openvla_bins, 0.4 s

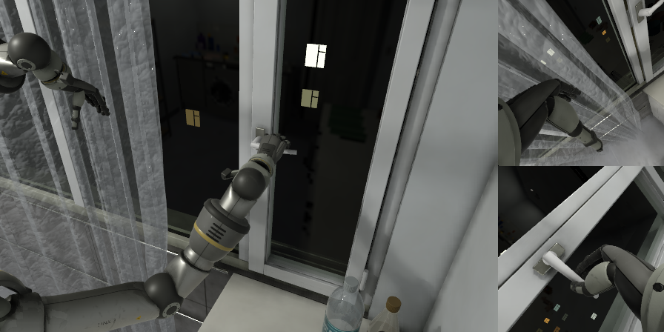R 68 -45 918, 33 7 94, 22 -98 -1, 12, tips 13 26 105, 18 51 106, 4 51 106, -11 50 103, -23 51 92. L -389 -117 843, -2 86 50, -39 46 -80, 81, tips 13 10 103, 18 -89 104, 3 -89 105, -11 -90 102, -24 -88 86. Camera 1849, 2 -86 -50

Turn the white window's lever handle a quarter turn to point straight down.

129 131 130 133 122 138 0 130 143 122 127 119 125 128 122 126 129 127 127 128 128 128 128 128 128 128 128 128 255 128 128 128 128 128 128 128 128 128 128 128 128 128 128 128
